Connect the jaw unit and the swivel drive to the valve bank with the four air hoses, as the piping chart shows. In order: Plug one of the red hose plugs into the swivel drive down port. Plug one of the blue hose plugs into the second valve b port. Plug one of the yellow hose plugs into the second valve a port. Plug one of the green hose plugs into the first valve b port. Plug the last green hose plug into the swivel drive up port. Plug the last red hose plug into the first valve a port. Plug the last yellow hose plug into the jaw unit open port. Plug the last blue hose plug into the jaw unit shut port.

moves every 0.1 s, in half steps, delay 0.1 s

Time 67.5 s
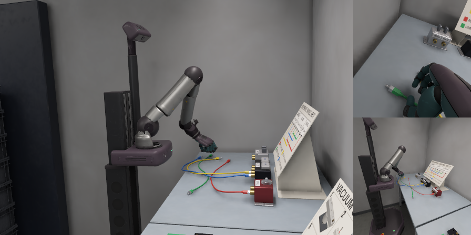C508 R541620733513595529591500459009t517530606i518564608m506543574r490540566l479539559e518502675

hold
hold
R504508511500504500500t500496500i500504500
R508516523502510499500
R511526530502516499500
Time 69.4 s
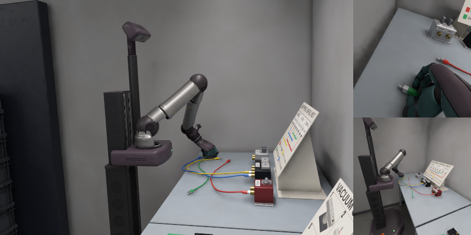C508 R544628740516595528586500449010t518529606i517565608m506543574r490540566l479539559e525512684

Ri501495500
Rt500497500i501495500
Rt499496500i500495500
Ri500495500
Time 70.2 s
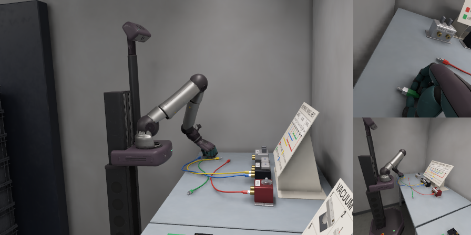C508 R544628740516595528586500449007t517527606i519555608m506543574r490540566l479539559e525512684

Rt503523490i504483487
Rt502520490m501500497r500500497
R499494498t503521489i503480487m501500497r500500497l501501498
R499480498t502520489m500500497l501501498
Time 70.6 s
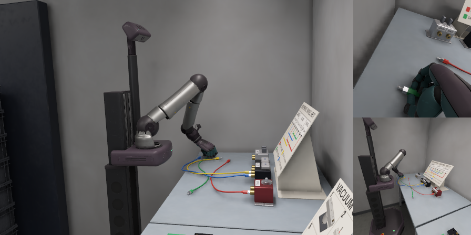C508 R543629740516595528586500449002t518533606i519555607m506543570r490540563l479539556e525512685

R501460491499504498500m500500497r500500497l501501498
R501438478499510498500t502516490i504482488m500500497r500500497l500500498
R507432447499520498500t501511493i503486492m500500497l500500498
R516440406500532500500t501508495i502489494m500500497r499501497l500500498
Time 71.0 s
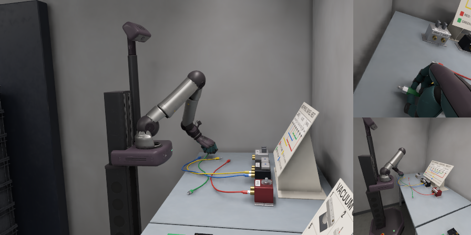C508 R544621738517595527584500446002t518533607i519556608m507543567r491540559l479540554e522508682

R523458371500542500500m500500497l500501498e464454428
R525478354499550498500m500501498e471466430
R526490349497554499500t501509494i502488493r500501499l500501499e476476438
R526494349497558499500m500502499r500501499e479482446
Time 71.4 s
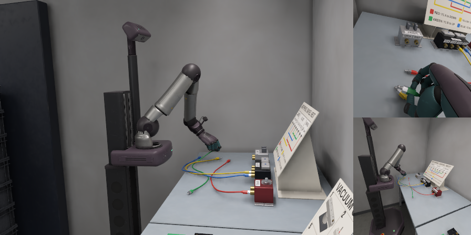C508 R549615716524595522568499426002t518533607i519556608m507544563r490541557l479541552e515499670

R527494348497562499500
R526494349497564499500t500509494r500501499
R527494348497564499500t500510493r500502499
R527494348496562499500t500508494i502489494
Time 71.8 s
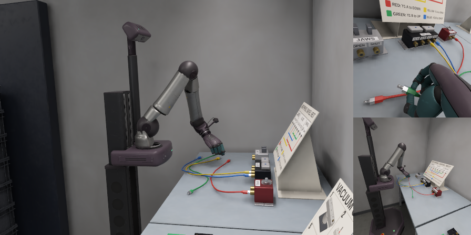C508 R554614689531595510536498407003t518533607i519556608m507545562r490542556l478542551e511496660

R527496348496560499500
R527496348496558499500
R530500350497556499500t500510493i502488493
R537506351498552501500t500508494i502489494
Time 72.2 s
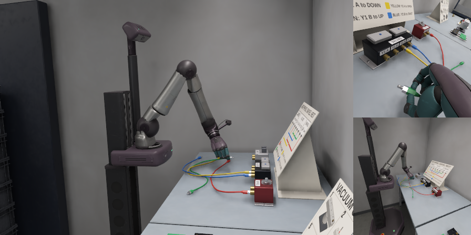C508 R559613662532595497500496400003t518533607i519556608m507545562r490543556l478542551e509495652

R544518370498542501500
R548530401498532501500
R546536437497520499500t502509494i499488493
R537534468t502512492i500486491e538542480
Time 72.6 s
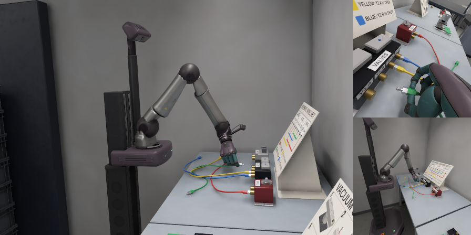C508 R567617640529595488475496403003t517533607i521556608m507546563r490543556l478542551e512499644

R525524487t502509494i500488493
R511512494t502508494i500489494
R503504497
hold
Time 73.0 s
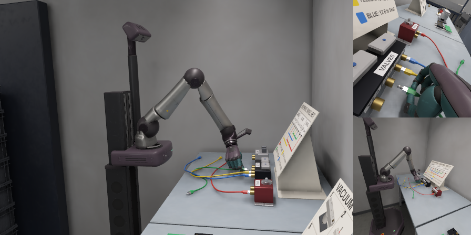C508 R572621637529595487473495404003t519533607i519556608m507546563r490543556l478542551e517505642

hold
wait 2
R503496497502494499500
R507496495501488497500
R508496493499488498500
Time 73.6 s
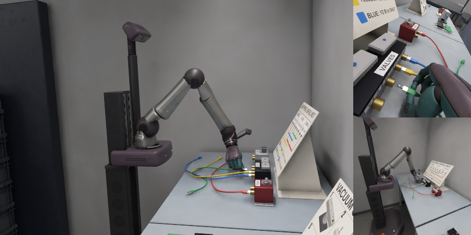C508 R572621637530595487474495404003t519533607i519556608m507546563r490543556l478542551e517505642

R507498495
R507498495
R508498497
R509498497
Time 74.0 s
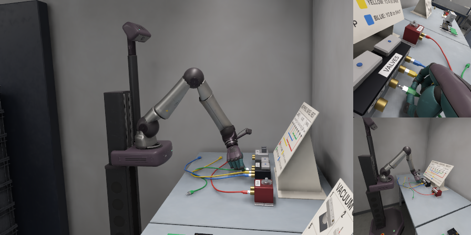C508 R574621636531594488479495402003t519533607i519556608m507546563r490543556l478542551e517505641

R509498497
Rt500510494
Rt500512492i503486492
R504500499t501514491i503484491
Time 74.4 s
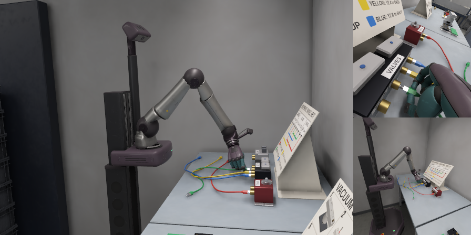C508 R575621636531594488479495402003t518533607i519556608m507546563r490543556l478542551e517505641

Rt502516489i504482489
Rt502518488i504480487
Rt503519487i505479486
hold
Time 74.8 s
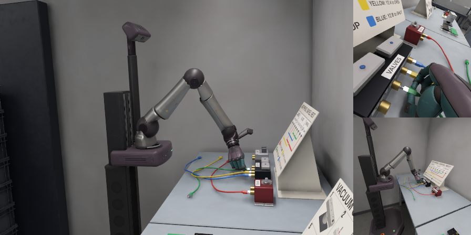C508 R575621636531594488479495402002t517534606i519556608m507546563r490543556l478542551e517505641

R507498502502504499500
R511498500502506499500
R517498500499508498500
R517498500499510498500
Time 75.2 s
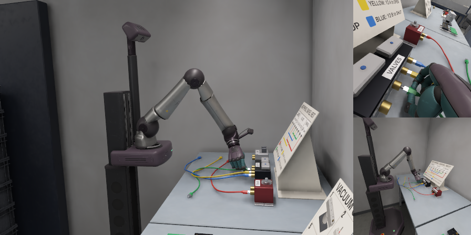C508 R576621636531594488477495403002t518534606i518556608m507546563r490543556l478542551e517506641

R519498500499510498500
R523498498500508500500
R525498498500508500500
R527498497502506499500
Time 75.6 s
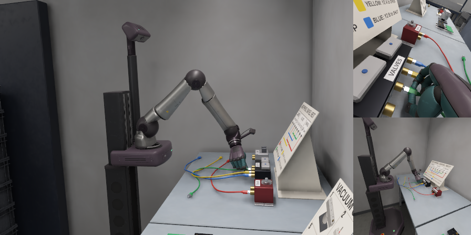C508 R577621636530594486471495404002t516535606i518557608m507546563r490543556l478542551e519507642

R523500498502506499500
R522498501499506498500
R522498501499506498500t505517489i505478485
R524498502
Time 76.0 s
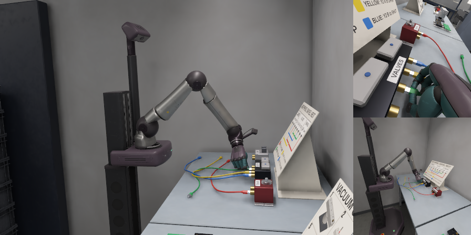C508 R578621636530594485467495406001t515535605i518557609m507546563r490543556l478542551e521509642

R524498502502504499500
hold
R513496502500494500500
R502496499500484500500
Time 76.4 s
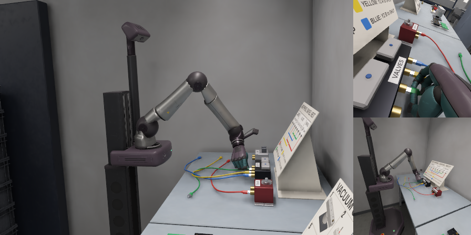C508 R579621636530594484463495407000t513536604i518558609m507546563r490543556l478542551e521510642

R494496500500480500500
R489496500500480500500
R489496500501486502500
hold
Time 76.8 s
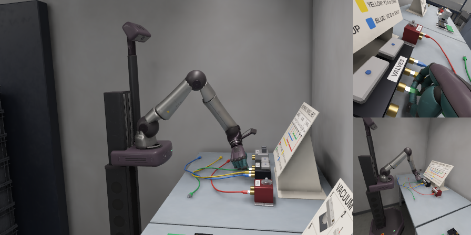C508 R578621636531594486472495404001t516535605i518557609m507546563r490543556l478542551e519507641

hold
hold
R494494502t501510495i502488493
R494490502t499500500i500499500
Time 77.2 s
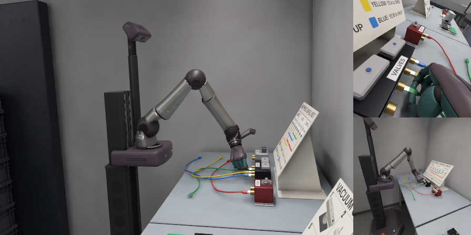C508 R578621636531594488476495403001t517535605i518557609m507546563r490543556l478542551e518506641

R494480502t500498500i500502500
R492470503t500496499i500503499
R487450507499504498500t501493499i500507498m500499503r500499502l500499501
R476438504500510500500t501496500m500499506r500496504l500499504
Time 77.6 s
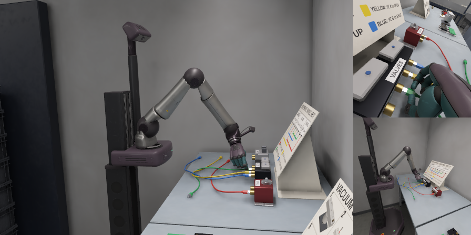C508 R577618636531594488475495403006t516532606i518560609m507545563r490543556l478542551e517505641

R452440483500528500500t501499501i500504499r500499505l500499503
R427456456503546501500i500500499m500500506r500499503l501499505
R417480434503560501500m500500505r500501505l500500503
R417498427503564501500m500499505l500500503
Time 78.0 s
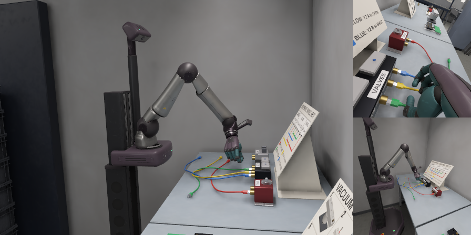C508 R568608632528594483458496409010t517529606i518565608m507544570r490541561l479540556e510498642

R419508431503566501500l500500502
R419510437502564499500r500500502
R418508442502566499500
R419506446502564499500r500499501l500499501
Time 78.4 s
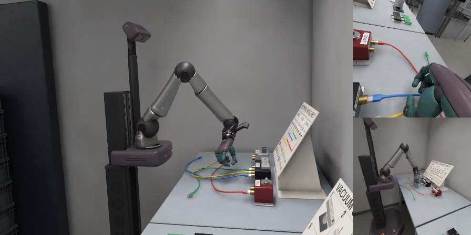C508 R554610620520595474426497433009t518530606i518565608m507543574r490541565l478540558e506497638

R420504447503566501500m500500501r500499501
R421504449503564501500
R421504449502564499500l501500501
R419504450502564499500
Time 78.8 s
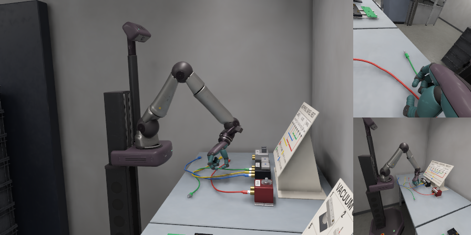C508 R539611611509595470406498467009t517530606i518565608m507543574r490540566l478539559e503497633

R416504447502566499500
R413506446502566499500
R409510441501564497500
R406516438499562498500
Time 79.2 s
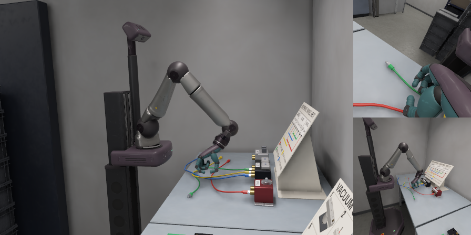C508 R524612601497595470400499506009t517530606i518565608m507543574r490540566l479539560e498497627

R416524441500554500500
R431532448502544499500
R454536461502528499500
R474532473500516500500
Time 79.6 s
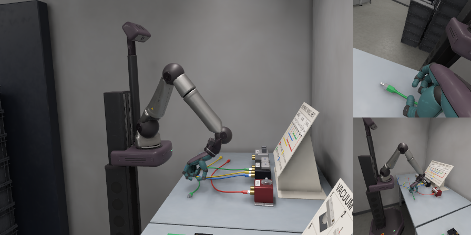C508 R510616591488595472407499537009t517530606i518565608m507543574r490540566l479539560e493499619

R489520487
hold
R498502501
hold
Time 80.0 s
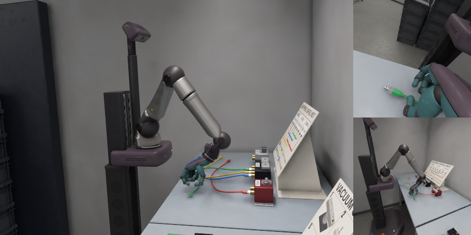C508 R508620589487595473409499541009t517530606i518565608m507543574r490540566l479539560e494502616

hold
hold
hold
R501500502
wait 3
R494508489499498498500t499496500i499503500
R490518476
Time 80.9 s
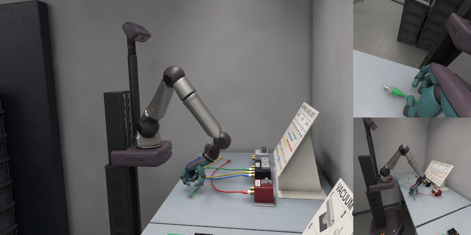C508 R508620589487595473409499541009t517530606i518565608m507543574r490540566l479539560e494502616

R485526469499498498500t500497500
R486530471497498499500
R488530479
R492526484
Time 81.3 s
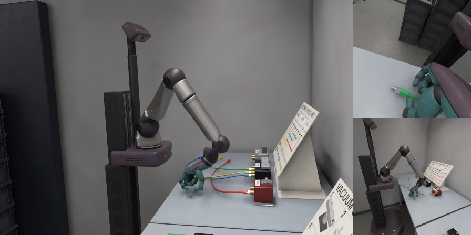C508 R506624584488595472408500540014t517526606i517568608m507543574r490540566l479539560e494505613

R495522491
R496516495
hold
R498504501
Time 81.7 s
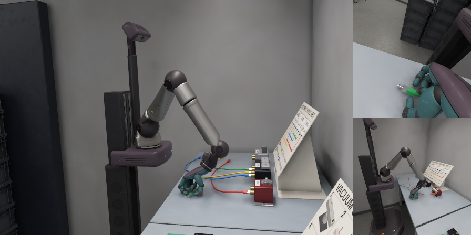C508 R506628582488595472408501540014t517526606i517567607m507543574r490540566l479539560e495507611

Ri500501500
hold
Rt500499501i500501501
Rt500504501i500496501
hold
Ri500496500
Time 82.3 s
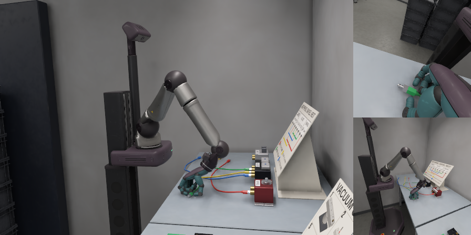C508 R506628582489595471408501540013t518527606i517566607m507543574r490540566l479539560e495507611

Rt500503500i501495500
hold
Ri501496500
Rt499502501i500496501
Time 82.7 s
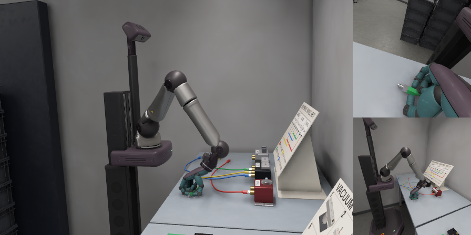C508 R506629582489595471408501540006t518531606i518561607m507543574r490540566l479539560e495507611

Rt499503501i500496501
Rt500502499i500498499
Rt501510495i502491494m500500497r500500498l500500498
Rt502518490i503484489r500500497l500500497
